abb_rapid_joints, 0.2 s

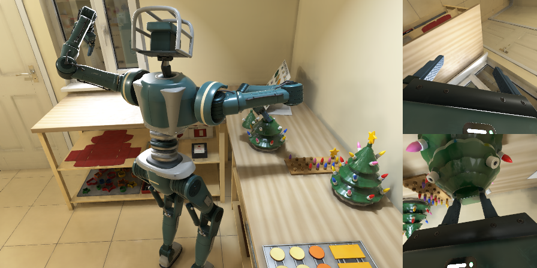R joints 100 56 -112 127 -127 99 -55, 433 -318 170, 38 -52 -77, 81 59 0, 43. L joints 62 140 -24 102 87 -109 -32, 84 632 538, 5 64 -77, -2 77 64, 110. Torso joints 426. Base. Camera -808 -734 835, 71 49 -51, 54 -84 -5
T_ROB_R: MoveAbsJ [99.5,56.2,-111.7,126.9,-126.6,99.3,-54.7], vmax, fine, tool0;
T_ROB_R: g_MoveTo 43.3;
T_ROB_L: MoveAbsJ [62.5,140.2,-23.5,101.7,87.5,-108.7,-32.2], vmax, fine, tool0;
T_ROB_L: g_MoveTo 110.0;
Set_torso [426.1];
Set_base [0.0,0.0,0.0];

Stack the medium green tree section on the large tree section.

T_ROB_R: MoveAbsJ [99.0,55.8,-111.9,126.8,-127.1,99.1,-54.2], vmax, fine, tool0;
T_ROB_R: g_MoveTo 30.5;
T_ROB_L: MoveAbsJ [62.6,140.2,-23.6,101.6,87.5,-108.6,-32.2], vmax, fine, tool0;
Set_base [-0.1,0.0,0.0];
